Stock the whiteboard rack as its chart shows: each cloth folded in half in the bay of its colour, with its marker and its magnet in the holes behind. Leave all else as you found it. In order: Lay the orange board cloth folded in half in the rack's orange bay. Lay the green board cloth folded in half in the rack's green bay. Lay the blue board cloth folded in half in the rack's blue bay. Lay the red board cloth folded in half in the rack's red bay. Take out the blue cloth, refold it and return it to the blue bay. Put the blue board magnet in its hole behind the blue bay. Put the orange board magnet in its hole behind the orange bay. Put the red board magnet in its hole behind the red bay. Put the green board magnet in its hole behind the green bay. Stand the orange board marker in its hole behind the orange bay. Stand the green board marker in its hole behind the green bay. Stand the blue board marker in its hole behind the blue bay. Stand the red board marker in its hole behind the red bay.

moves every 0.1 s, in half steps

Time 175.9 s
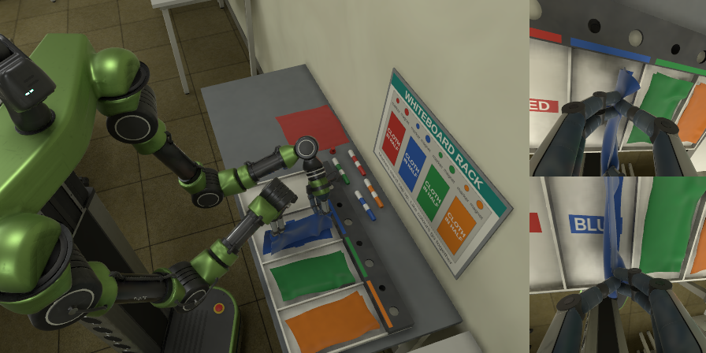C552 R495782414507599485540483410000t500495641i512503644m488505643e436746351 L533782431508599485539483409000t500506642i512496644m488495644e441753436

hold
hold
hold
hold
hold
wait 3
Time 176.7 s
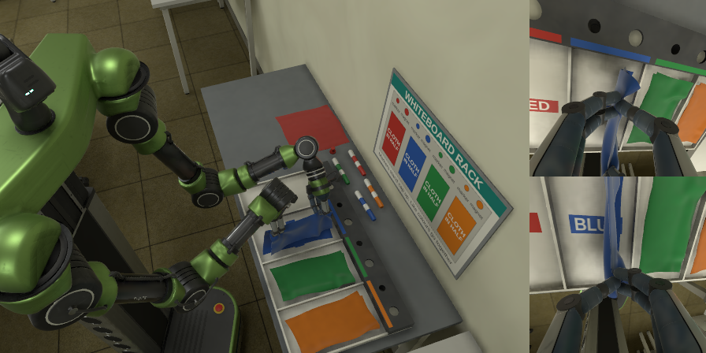C552 R495782414507599485540483410000t500495641i512503644m488505643e436746351 L533782431508599485539483409000t500506642i512496644m488495644e441753436

hold
hold
hold
hold
hold
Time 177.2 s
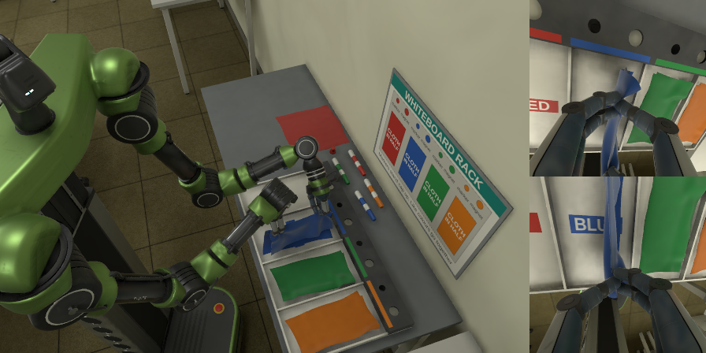C552 R495782414507599485540483410000t500495641i512503644m488505643e436746351 L533782431508599485539483409000t500506642i512496644m488495644e441753436

hold
hold
hold
hold
hold
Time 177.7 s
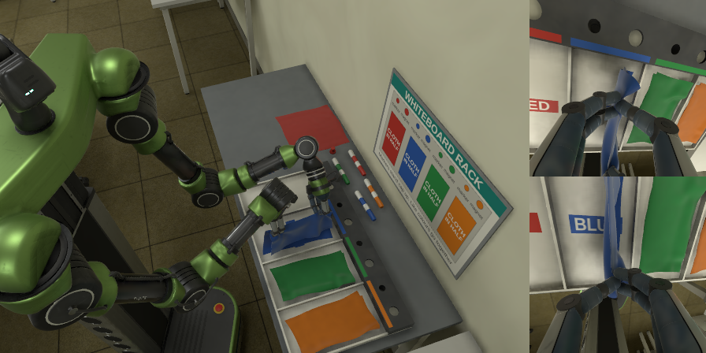C552 R495782414507599485540483410000t500495641i512503644m488505643e436746351 L533782431508599485539483409000t500506642i512496644m488495644e441753436

hold
hold
hold
hold
hold
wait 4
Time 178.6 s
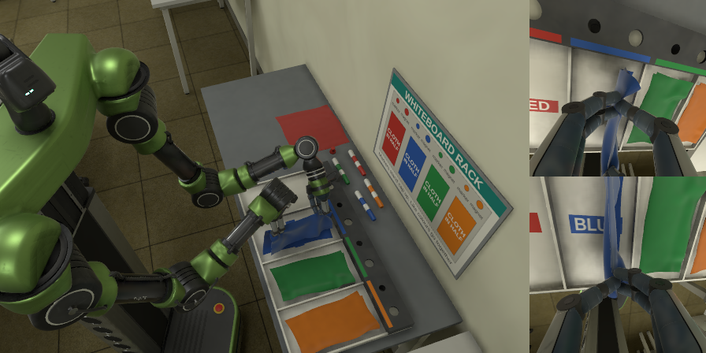C552 R495782414507599485540483410000t500495641i512503644m488505643e436746351 L533782431508599485539483409000t500506642i512496644m488495644e441753436

hold
hold
hold
hold
hold
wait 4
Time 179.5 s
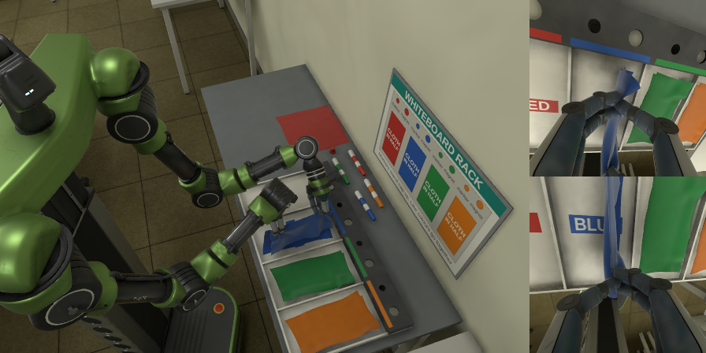C552 R495782414507599485540483410000t500495641i512503644m488505643e436746351 L533782431508599485539483409000t500506642i512496644m488495644e441753436

hold
hold
hold
hold
hold
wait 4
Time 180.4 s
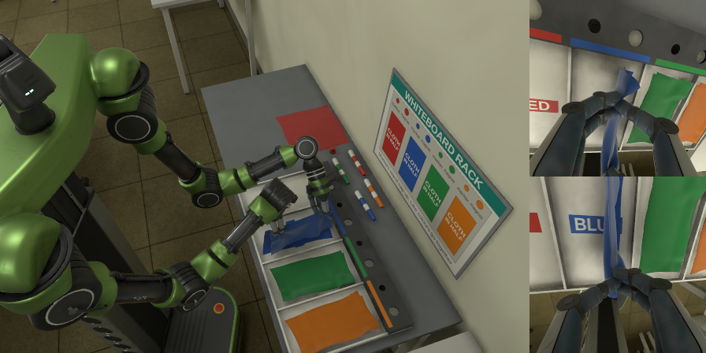C552 R495782414507599485540483410000t500495641i512503644m488505643e436746351 L533782431508599485539483409000t500506642i512496644m488495644e441753436

hold
hold
hold
hold
hold
hold
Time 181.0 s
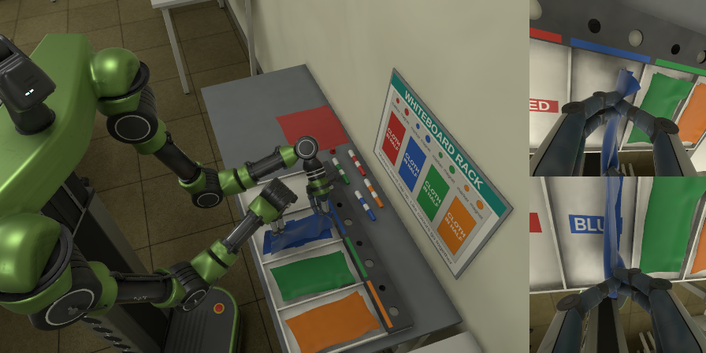C552 R495782414507599485540483410000t500495641i512503644m488505643e436746351 L533782431508599485539483409000t500506642i512496644m488495644e441753436

hold
hold
hold
R498500497500502500500 L498500494500502500500
R498502494500504500500 L500502490500504500500
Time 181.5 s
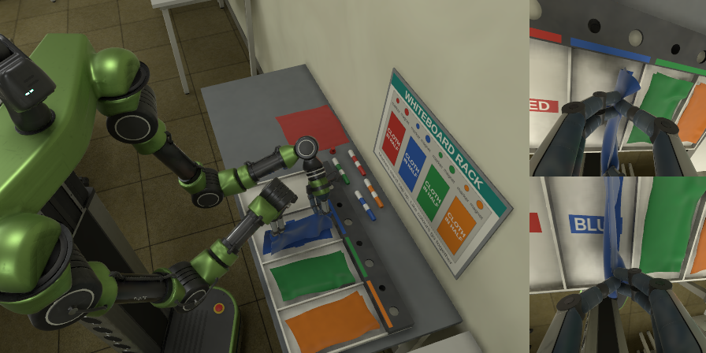C552 R495782414507599485540483410000t500495641i512503644m488505643e436746351 L533782431508599485539483409000t500506642i512496644m488495644e441753436

R500504490500506500500 L503504483500506500500
R502506489500508500500 L505506479500508500500
R502508489500508500500 L505506476500508500500
R500508490500508500500 L504506478499508498500
R500506490 L503504480499506498500
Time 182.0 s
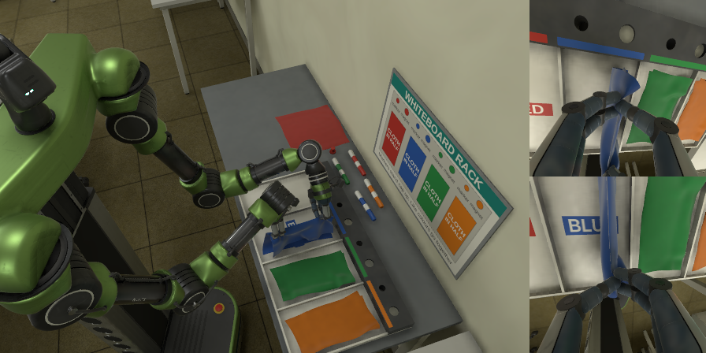C552 R495784412506599484535483408000t500495641i512503645m488505643e435746349 L534784427507599485534483407000t500506642i512496644m488495644e442753435

R500504493500504500500 L501504484
R498504497 L499504491500502500500
R497506502499502498500 L497508500500502500500
R494510509499502498500 L496512505
R492514513 L494516509500502500500
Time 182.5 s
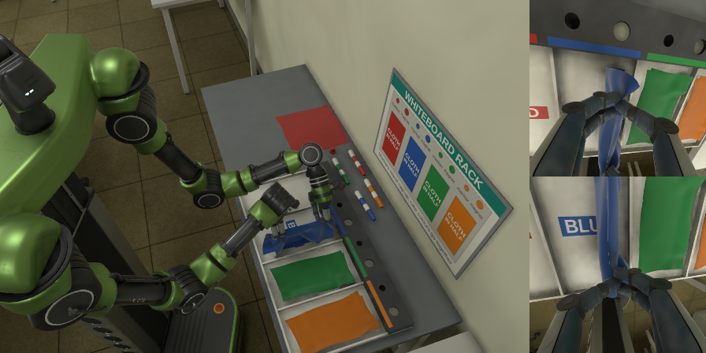C552 R495786412506598484533483407000t500495641i512503645m488505643e435747349 L534786426507599484532483407000t500506642i512496644m488495644e442753435

R492518516500502500500 L492520513499502498500
R491522519500504500500 L492524516499504498500
R491524519499504498500 L492524516
R490526520 L492522516499504498500
R490526520499502498500 L492522516
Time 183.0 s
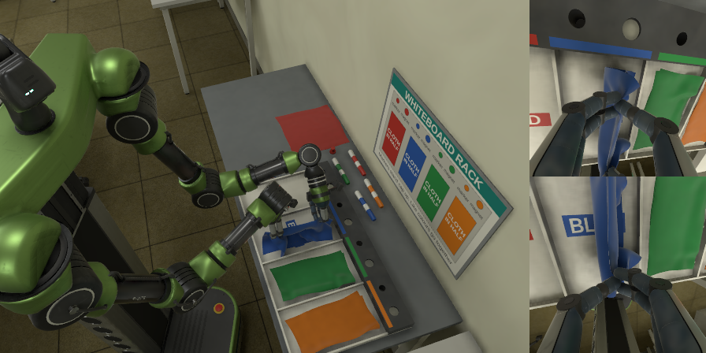C552 R494790415505598483531482407000t500495641i512503645m488505643e434746351 L533790429507598483530482406000t500506642i512496644m488495644e441753436

R491524521 L490524517498504501500
R493524520500504500500 L491524519
R491522521500504500500 L493524520
R491522521499504498500 L493522520499502498500
R489520523 L493520520499504498500
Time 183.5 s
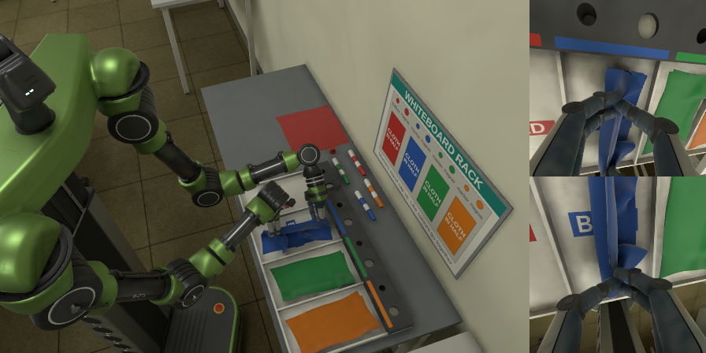C552 R492795420505598482529481406000t500495641i512503645m488505643e434745353 L532795433506598482528481406000t500506642i512496644m488495644e440753437

R489520523499502498500 L491520521
R490520524 L491520521
R489518523500502500500 L491518519500502500500
R491514521500502500500 L492514516
R493510515 L494510512499502498500
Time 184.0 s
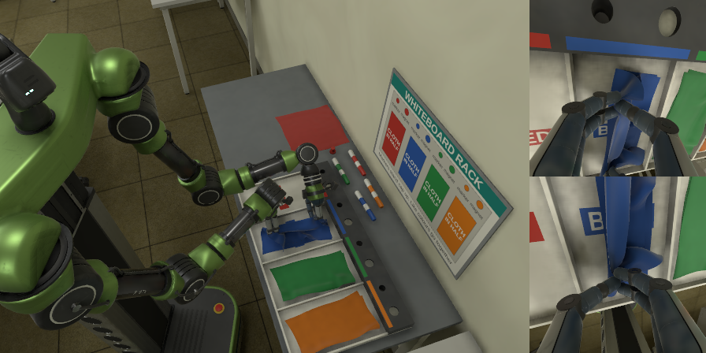C552 R490800426505598481527480406000t500495641i512503645m488505643e434744356 L530800438506598481526480405000t500506642i512496644m488495644e440753438

R495506511500502500500 L497506510
hold
hold
hold
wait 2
R496500501502504499500 L497498502501500502500
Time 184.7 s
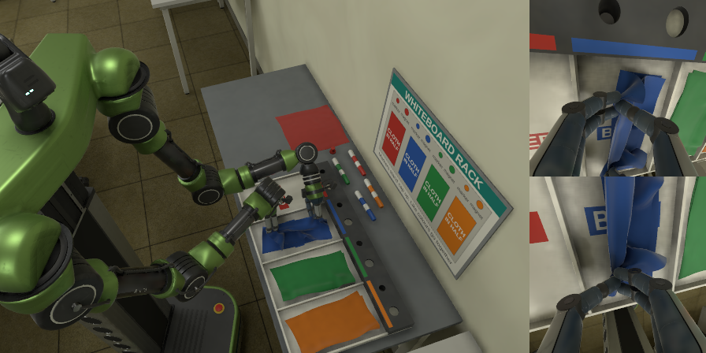C552 R490801427505598480526480406000t500495641i512503645m488505643e435743357 L530801439507598481525480405000t500506642i512496644m488495644e440753439

R494500505504508499500 L496498505504500502500
R491500509507514500500 L494498509507500502500
R491498514511518502500 L492498513510498503500
R491500514511520502500 L492498516512498503500
R491500514511520502500 L491498519512498503500
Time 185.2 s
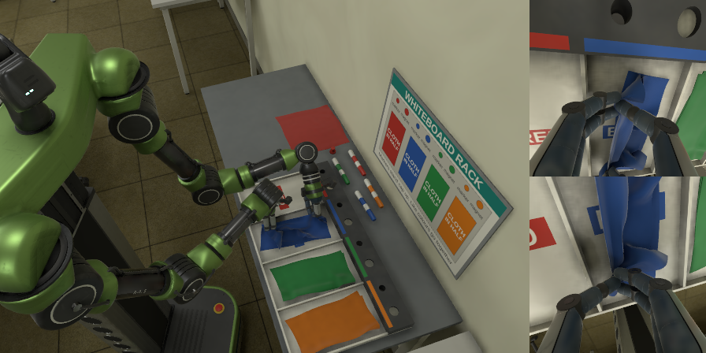C552 R489801429503599485517485403000t500495641i512503645m488505643e433744356 L529801442505599485526484405000t500506642i512496644m488495644e440753439

R491500514511520502500 L493500520512498503500
R491500514511520502500 L493500520511498502500
R491500511511518502500 L495500516511500502500
R491502509508514501500 L495500511508500501500
R494500505 L496500505
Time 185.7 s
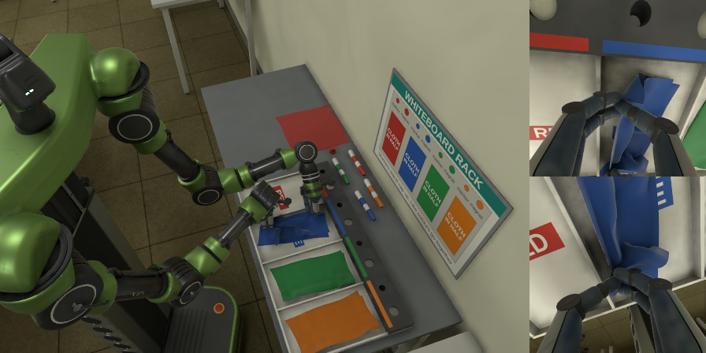C552 R487801433500600492504492400000t500495641i512503645m488505643e431746354 L528802446503600493527492404000t500506642i512496644m488495644e440753438

hold
hold
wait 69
R498498494 L499496496m500515493
R500498490t500508495i500493495m500495497 L500494490t500490494i500507496m500507496
R499494486t500489502i500512501m500513502 L502492486t500510501i500488501m500488501
